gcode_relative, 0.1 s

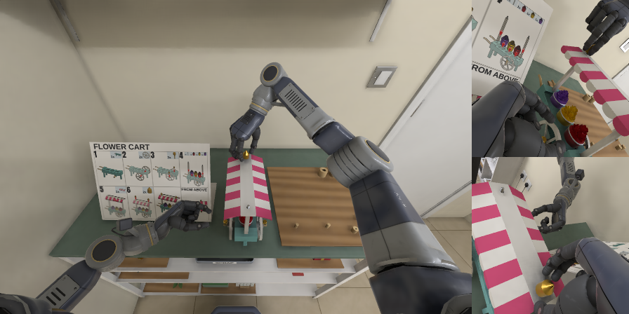R 532 -32 255, 0 0 -100, -63 78 0, 34, tips 15 22 124, 23 71 126, 6 71 125, -10 40 66, -21 39 59. L 363 90 149, -2 -97 -26, -100 2 0, 14, tips 15 -26 124, 15 -68 126, 7 -44 74, -10 -40 66, -22 -40 59. Base. Head 0 41. Camera 117 1 606, 75 0 -66, 0 -100 0

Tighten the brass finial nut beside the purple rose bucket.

T1 G91 G1 X0.0 Y1.0 Z-0.1 A0.0 B0.0 C0.0 S25.0
T1 M100 (thumb) 0.0 1.0 0.0
T2 G91 G1 X0.0 Y0.0 Z0.0 A0.0 B0.0 C0.0 S14.6
